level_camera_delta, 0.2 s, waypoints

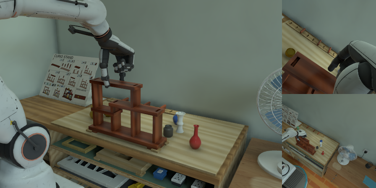R -105 228 993, 2 100 2, 54 -3 84, 47, tips 22 19 176, 21 114 178, 9 62 105, -14 57 93, -31 56 83. Base. Camera 475, 0 28 96, 100 0 0

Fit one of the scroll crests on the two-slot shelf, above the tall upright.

R501484501500500500501t500500500i500500500m500500500r500500500l501500500 B500500500
